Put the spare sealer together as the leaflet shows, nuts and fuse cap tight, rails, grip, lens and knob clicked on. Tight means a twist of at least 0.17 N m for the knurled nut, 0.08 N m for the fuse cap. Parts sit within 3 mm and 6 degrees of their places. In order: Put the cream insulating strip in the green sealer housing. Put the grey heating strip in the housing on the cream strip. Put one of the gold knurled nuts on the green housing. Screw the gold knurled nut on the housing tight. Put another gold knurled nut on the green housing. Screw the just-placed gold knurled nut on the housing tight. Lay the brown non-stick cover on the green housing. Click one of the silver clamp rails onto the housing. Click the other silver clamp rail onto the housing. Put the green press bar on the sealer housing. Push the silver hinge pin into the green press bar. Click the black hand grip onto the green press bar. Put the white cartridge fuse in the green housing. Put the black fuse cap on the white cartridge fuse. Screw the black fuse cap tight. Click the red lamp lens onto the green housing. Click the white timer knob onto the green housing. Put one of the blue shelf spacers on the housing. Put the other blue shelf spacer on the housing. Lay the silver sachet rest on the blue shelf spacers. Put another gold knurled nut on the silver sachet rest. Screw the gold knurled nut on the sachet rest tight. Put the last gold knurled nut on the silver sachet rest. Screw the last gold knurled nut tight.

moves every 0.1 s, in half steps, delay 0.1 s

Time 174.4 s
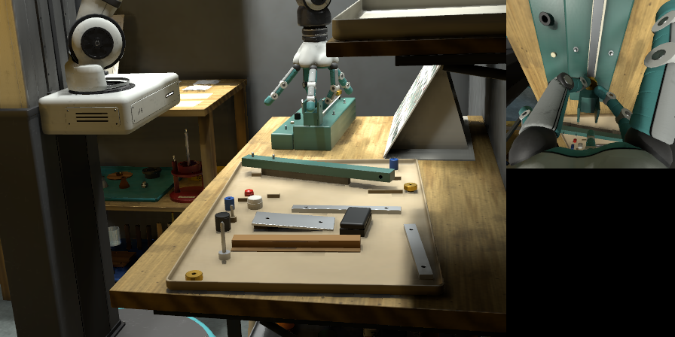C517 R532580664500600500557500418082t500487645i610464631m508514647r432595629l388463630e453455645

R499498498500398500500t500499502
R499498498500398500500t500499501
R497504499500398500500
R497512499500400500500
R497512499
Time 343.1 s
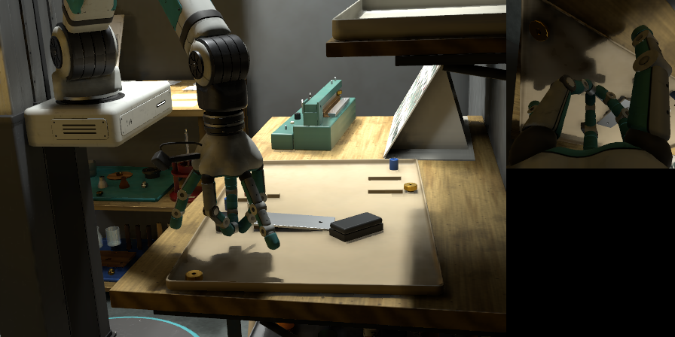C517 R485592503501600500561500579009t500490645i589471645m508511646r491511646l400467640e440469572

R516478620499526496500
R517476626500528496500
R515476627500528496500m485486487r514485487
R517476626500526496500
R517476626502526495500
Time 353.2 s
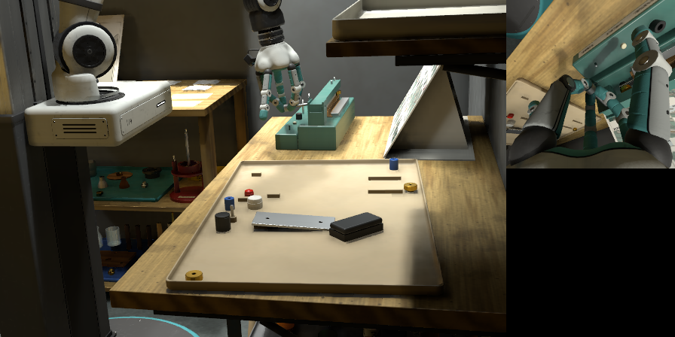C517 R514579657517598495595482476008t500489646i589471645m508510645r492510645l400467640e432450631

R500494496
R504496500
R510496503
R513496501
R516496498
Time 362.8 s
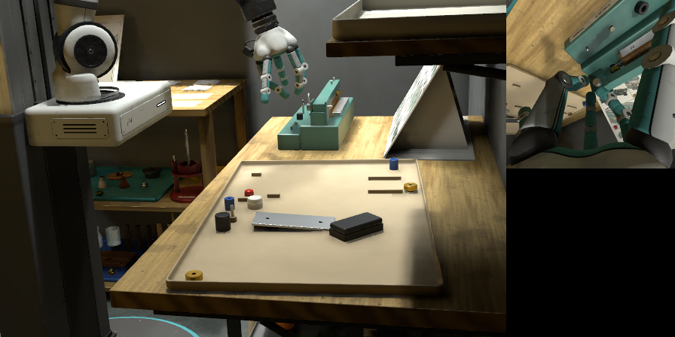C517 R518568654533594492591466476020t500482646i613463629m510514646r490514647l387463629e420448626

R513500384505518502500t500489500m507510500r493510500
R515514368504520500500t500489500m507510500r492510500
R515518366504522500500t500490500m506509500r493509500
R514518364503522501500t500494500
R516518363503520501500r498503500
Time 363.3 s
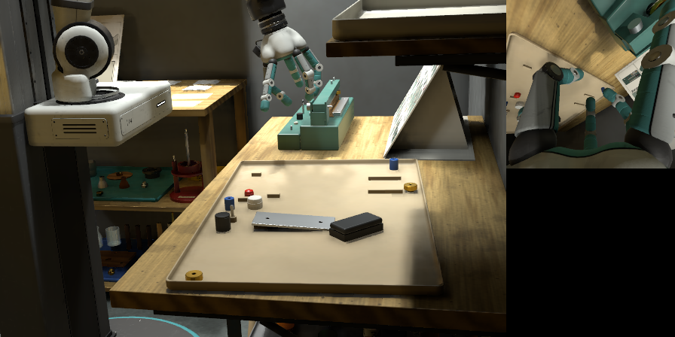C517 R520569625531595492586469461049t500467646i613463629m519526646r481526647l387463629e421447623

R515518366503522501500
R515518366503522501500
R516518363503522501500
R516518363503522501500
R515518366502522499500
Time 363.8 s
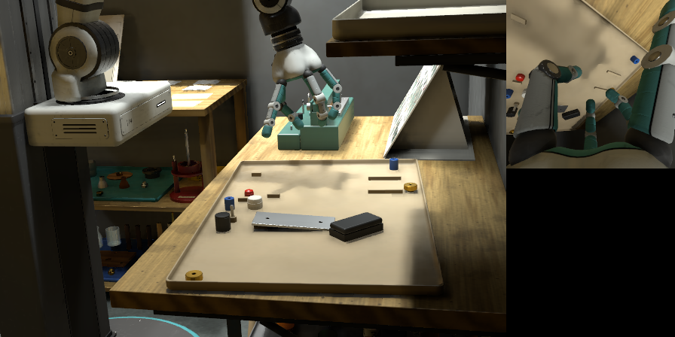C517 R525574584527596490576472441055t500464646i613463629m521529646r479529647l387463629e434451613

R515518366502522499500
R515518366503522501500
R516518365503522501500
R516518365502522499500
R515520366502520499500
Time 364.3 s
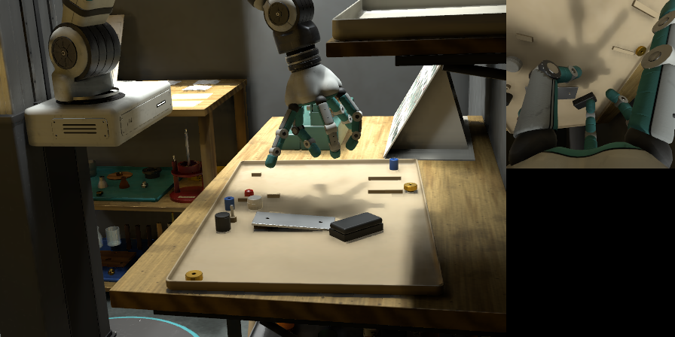C517 R529579551524596488564475427055t500464646i613463629m521529646r479529647l387463629e444457600

R513522368502520499500
R513524377500520500500
R510532410500516500500
R508536448500510500500
R502522478
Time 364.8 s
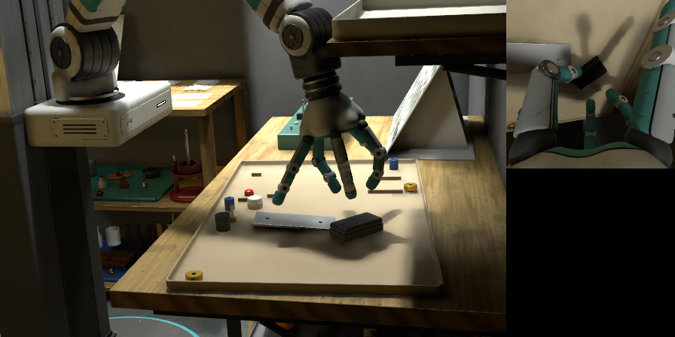C517 R532586518522597487550478416055t500464646i613463629m521529646r479529647l387463629e453470582

R500506496
hold
hold
hold
hold
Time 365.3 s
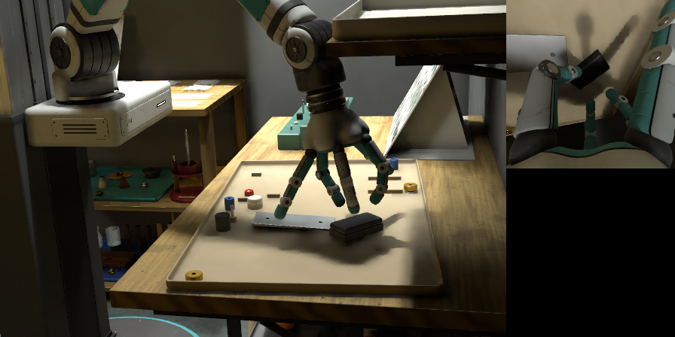C517 R532589515521597486549477416055t500464646i613463629m521529646r479529647l387463629e455473580

R499498503
hold
R497498503
hold
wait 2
R502514499501500508500
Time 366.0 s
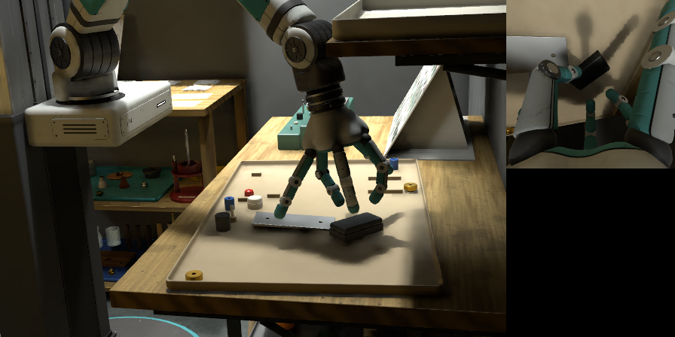C517 R532589516521597486549477416055t500464646i613463629m521529646r479529647l387463629e455472580

R506530498503498514500
R506532498504498516500
R503526497503500514500
R501522497502500510500
R499520498501500508500
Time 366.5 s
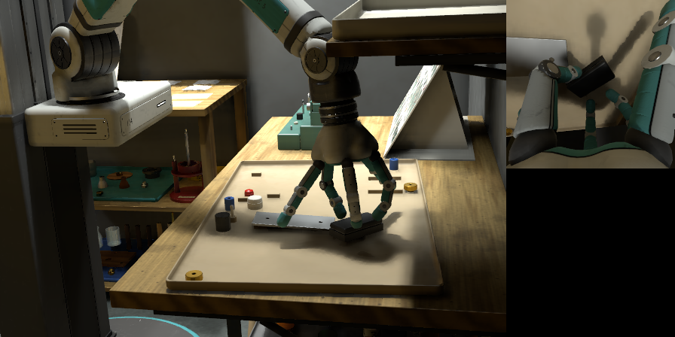C517 R533597515510599489552486416055t500464646i613463629m521529646r479529647l387463629e461481577

R500510500500500506500
hold
hold
hold
Rt500503500m499497500r502497500
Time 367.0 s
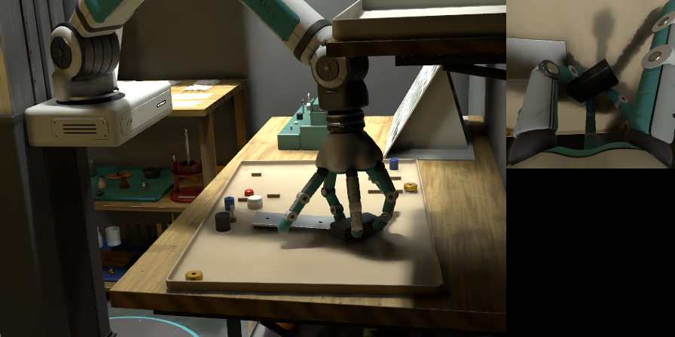C517 R533599515506599490552488416055t500464646i613463629m521529646r479529647l387463629e463482576

Rt500505500m498496500r503496500
Rr503496500
Rt500505500m497496500r503496500
Rt500505500m497496500r503496500
Rt500505500r503496500
Rt500501500m499500500r501499500
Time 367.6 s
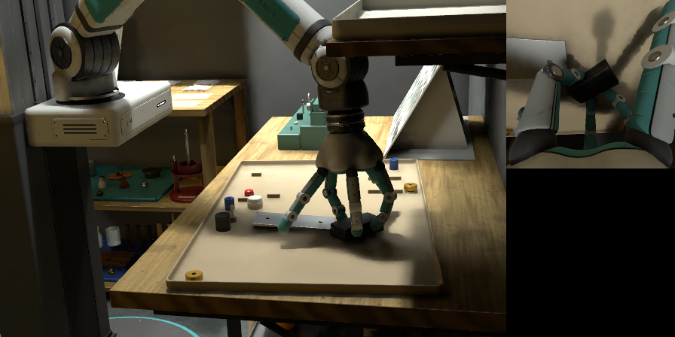C517 R533599515506599490552488416043t500471647i613463629m518524647r483524647l387463629e463482576

Rt500509496i499500501m495494497r505493496l502501502
Rt500518491i496501503m491487493r510486492l506502505
Rt500524487i493502506m488482490r513481489
Rr511482490l506502505
Rt500523487i494502505l506502505
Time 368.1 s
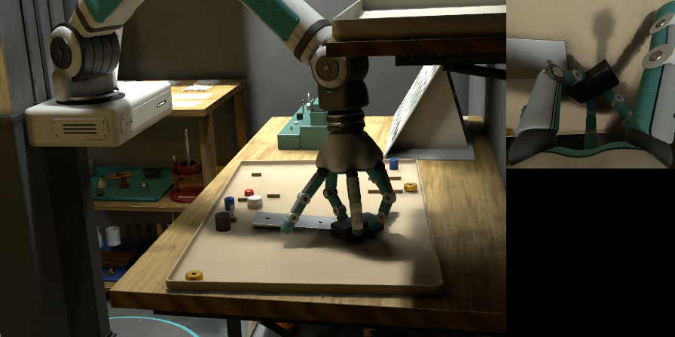C517 R533599515506599490552488416039t500472646i607465634m515522646r485522646l393465634e463482576

Ri494502505m491484491l506502505
R498494501499500498500i494502505l506502504
R496486501500500494500i494502504m491483491r509482490l506502504
R495474504498500490500i497501502l506502504
R493466505497500486500l507502504
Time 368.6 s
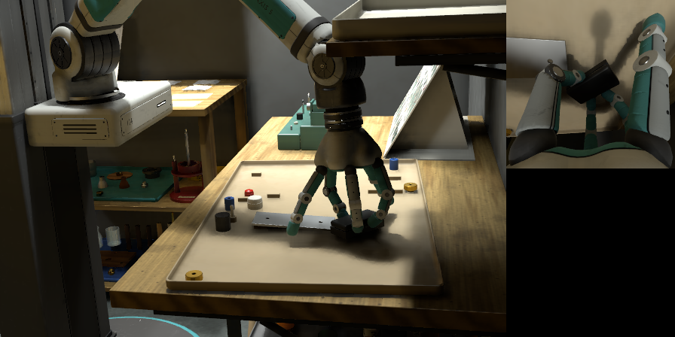C517 R533597515509599489552486416038t500472646i599468640m515522646r485523646l401468640e462481577

R495464504496500484500i498501501m492483491l507502504
R495464504496500484500
R495472504498500488500i497501502r509481490l505502502
Ri496501502r508481490
R498496501
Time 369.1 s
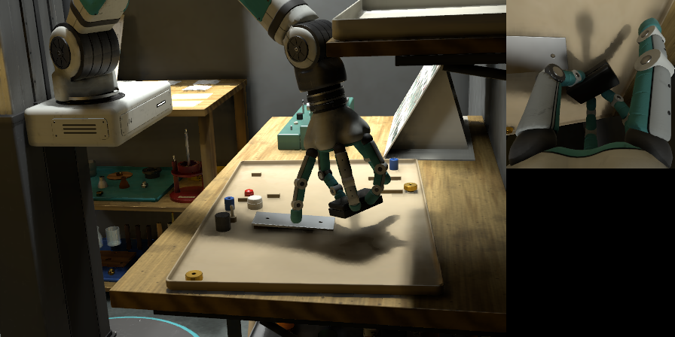C517 R533589516521597486549477416038t500472646i597469642m515522646r485522646l409471644e455473580

hold
Ri498501501
R500494517500498500500
R503490546500494500500i497501501m493482491
R505484580499490503500
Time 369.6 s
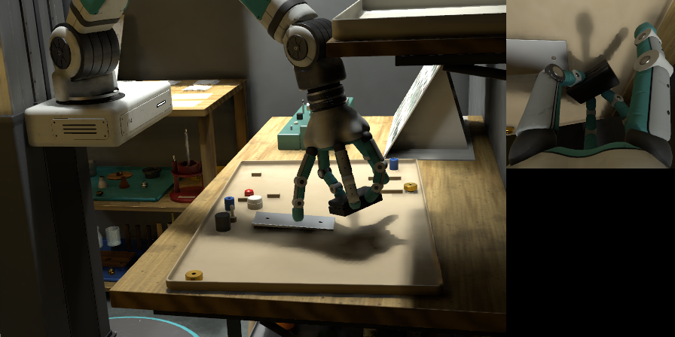C517 R533588520521597487551477417038t500472646i592470644m515522646r485522646l411471645e454471583

R506478609500488504500
R506476626500486504500i498500501r507481490
R506476633500486504500
R506476633500486504500
R506474631500484504500
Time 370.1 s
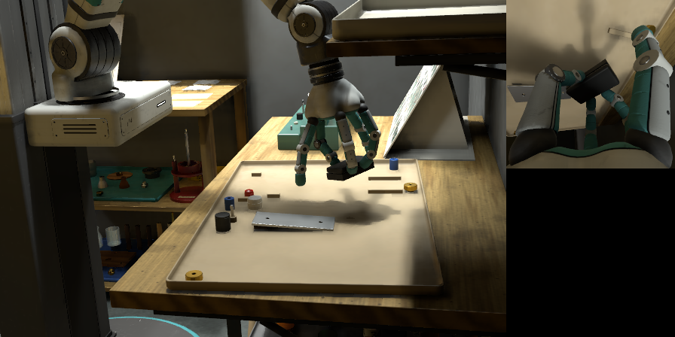C517 R535583550519597488561478424038t500472646i589471645m515522646r485522646l411471645e452463596

R506476631501484504500
R508476632501484504500
R508476632502486506500m494482492r506480491
R507476630502486506500
R506476631501484504500
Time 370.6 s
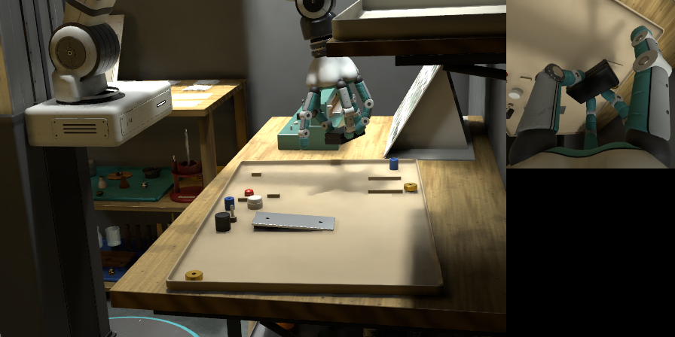C517 R538576590517598490573481434038t500472646i589471645m515522646r485522646l411471645e446456613

R506476631501484504500
R507474630501484504500
R507476630501484504500
R507476630501486504500
R507476630501486504500t500524487m495482491r505481490
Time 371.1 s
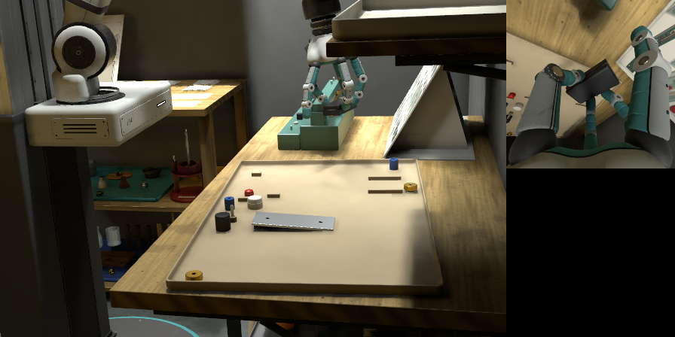C517 R541570626515599492582483446038t500472646i589471645m515522646r485521646l411471645e445455624

R507476630501484504500
R507476630503484503500
R507474630503484503500
R506476631501486504500m496482492r505481491
R506476631501486504500
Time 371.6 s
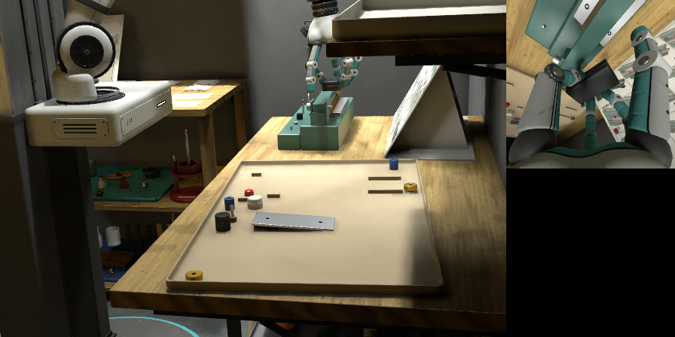C517 R543564663512599494590486458038t500471646i589471645m515521645r485521646l411471645e449458636

R507476630503484503500
R507474630503484503500
R507476628503484503500
R505478629503484503500
R507482628503486501500m497482492r504481492
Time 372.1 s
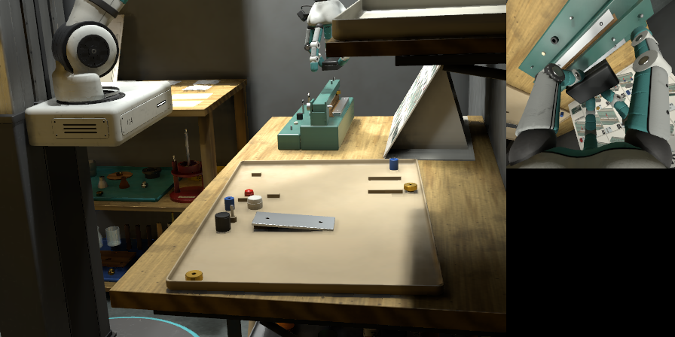C517 R546558699509600497595490472038t500471646i589471645m515521645r485521646l411471645e456467650

R504504606501488502500
R502540566501492502500
R501554530502496499500
R498544507
R497522499
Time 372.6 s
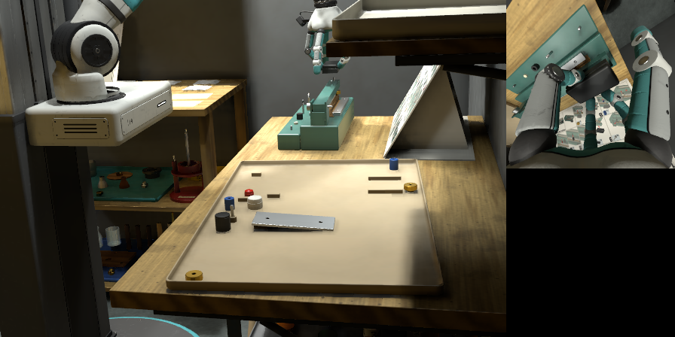C517 R547567716509600498597491478038t500471646i589471645m515521645r485521646l411471645e462476660

R499508496
R499500498
hold
Rm498482493r503481492
hold
hold
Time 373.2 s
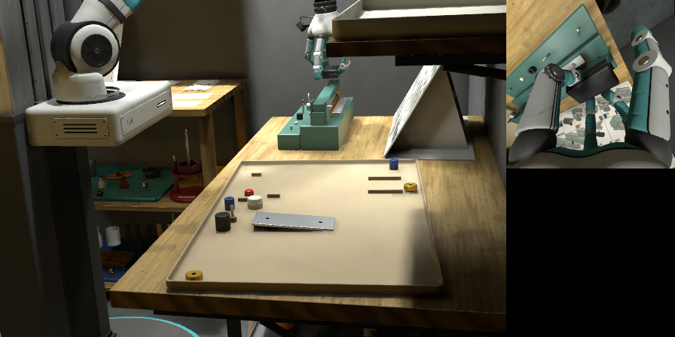C517 R548568716509600498597491478038t500471646i589471645m516521646r484521646l411471645e462477660

R496496495
hold
hold
hold
R499506498
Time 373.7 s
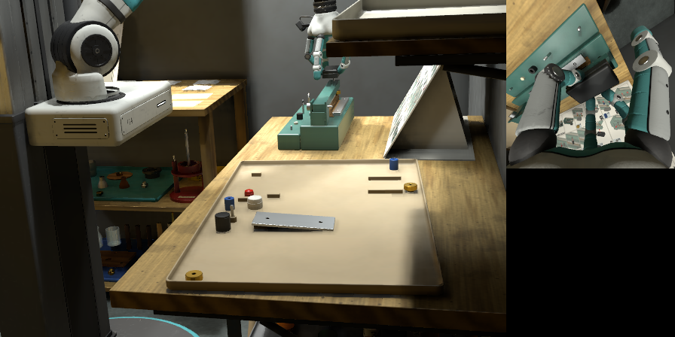C517 R547568715509600498597491478038t500471646i589471645m516521646r484521646l411471645e462476660

R499512498501500497500m498481492r502480492
R499516498
R497514499
hold
hold
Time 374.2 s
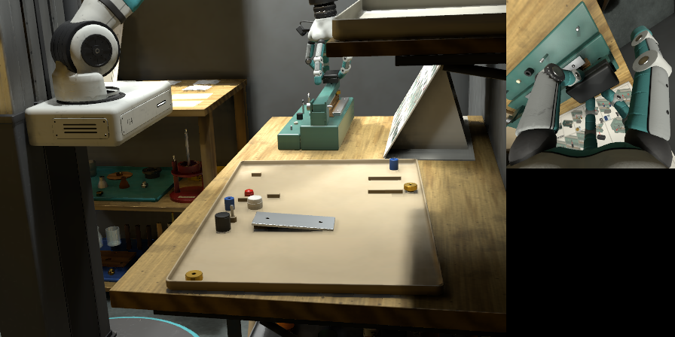C517 R548572715510600498597490478038t500471646i589471645m516521646r484521646l411471645e462477660

hold
R497500499
R497506499
R497508499
R497510499t500525486m499481492r501481492
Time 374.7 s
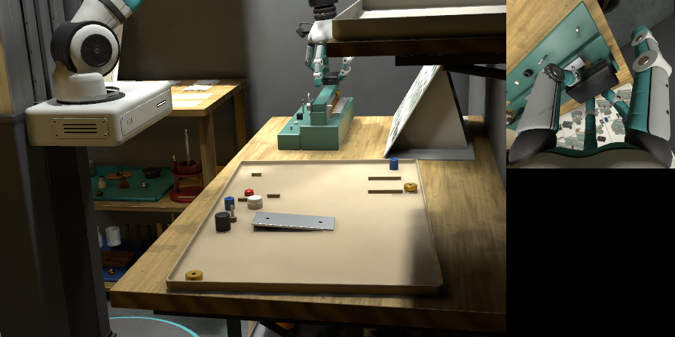C517 R548572715510599498597490478038t500471646i589471645m516521646r484521646l411471645e462477660

hold
hold
R499504498
R501500497
R503500497
R503500497
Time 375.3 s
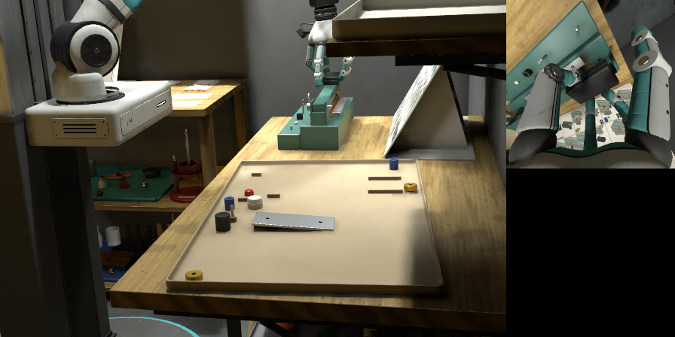C517 R548573715510600498597490478038t500471646i589471645m516521646r484521646l411471645e463478660

hold
R501500497
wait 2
Rt500519491m496488495r505488495
Rt500507497m500495498r500495498
Rt500499500m501500500r499500500
Rm501500500r499500500
Rm501501500r499501500
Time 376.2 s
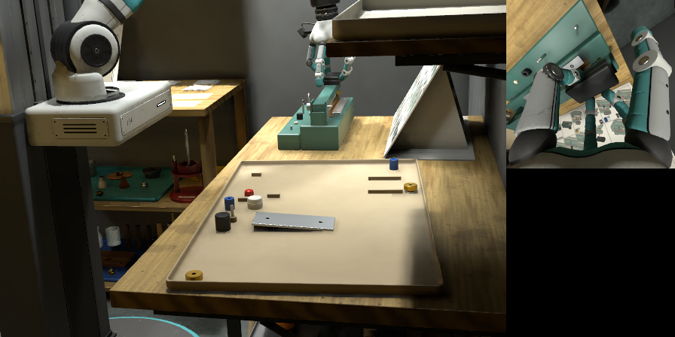C517 R549573715510600499597490478042t500469647i589471645m516522646r484522646l411471645e463478660

Rt500500499m501501500r499501500
Rt500498500i502500499m503503500r497503500l498499499
Rt500497500m503503500r497503500
hold
Rm501501500r499501500
Ri510496494m501501500r499502500l490497495
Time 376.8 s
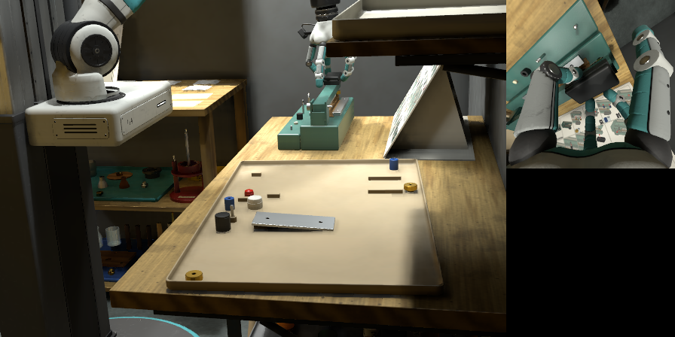C517 R549573715510600498597490478049t500466646i590471645m519526646r481525646l409470644e463478660

Rt500501500i513496492m501501500l485495491
Ri513496492l485495490
Ri512496491l488496491
Ri510497493m500501500l491497493
R497494499i508497493l494498495
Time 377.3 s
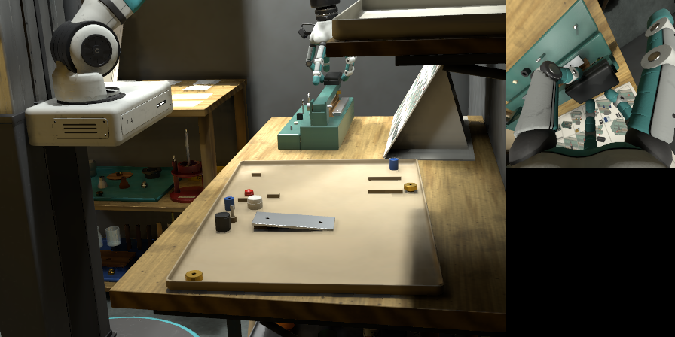C517 R549573715510600498597490478051t500467646i607465634m520527646r480527646l390464632e463478660

R497480499i505498496
R497466499
R497460497l498499498
R497462497
R499476498l497499497
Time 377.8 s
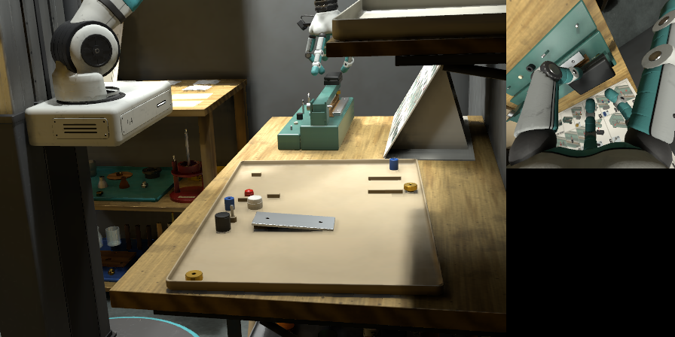C517 R549566715510599498597490478051t500467646i613463629m520527646r480527646l389464631e462476659

Rl499500499
hold
Rl499500499
R497498499
R499506503502502506500
R498516505502502512500
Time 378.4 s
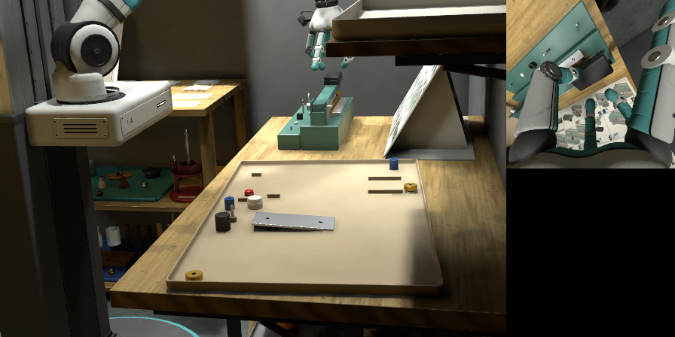C517 R549565715509600499597491478051t500467646i612463630m520527646r480527646l389464631e462477659

R500524504501502515500t500499500
R500524504502502510500
R498522501502502506500
R497518499
R497510499
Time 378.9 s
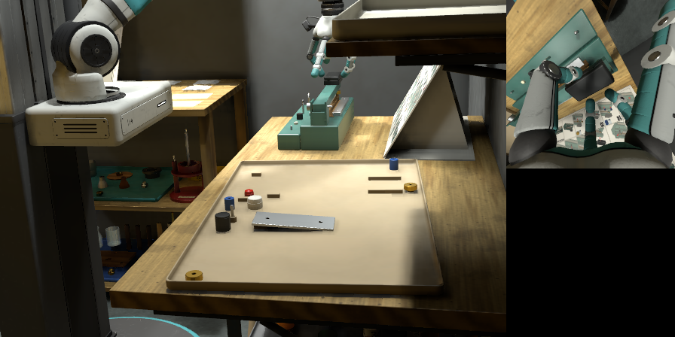C517 R549571716500600500597500476052t500466646i612463630m520527646r480527646l389464631e466482661

R497502499
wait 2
Rt500503500m499498500r502498500
Rt500505500m498497500r503497500
hold
Rt500505500m498497500r503497500
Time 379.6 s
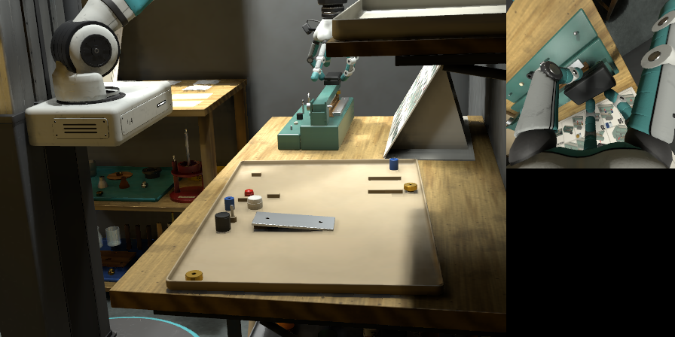C517 R549572716500600500597500476046t500469646i612463630m518526646r482525646l389464631e467482661

Rt500499500m498497500r503497500
Rt500499500r503496500
Rm498497501r499500500
Rm498497501
Rm497496500
Rt500509497i499501501m496494497r505492497l499500499
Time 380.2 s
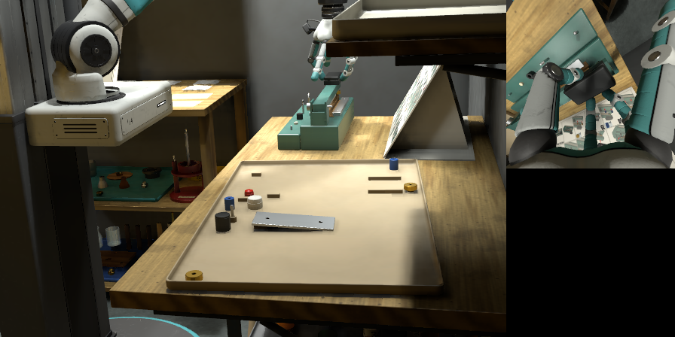C517 R549572716500600500597500476043t500468647i612463630m516522647r483524647l389464631e467482661

Rt500518492i497502503m492488492r510486493l502501502
Rt500524487i494502506m489483488r514481489l505502504
R499494498i494502505r512483490l507502506
R501492497t500523488i494502505l507502505
R501492497i493502505r510483491l506502505
